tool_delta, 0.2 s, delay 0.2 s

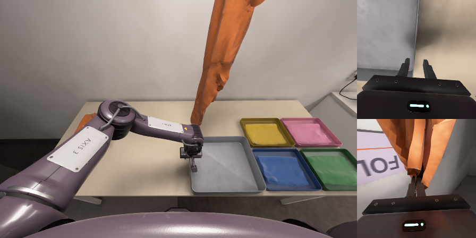R 178 -202 525, -67 0 74, -74 0 -67, 3. L 55 714 304, -1 98 17, -100 0 -1, 36. Base. Head 0 50. Camera 844, -1 77 64, 100 1 0

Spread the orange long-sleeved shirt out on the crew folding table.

R499500500500500500501 L505499533501500498500 B500500500
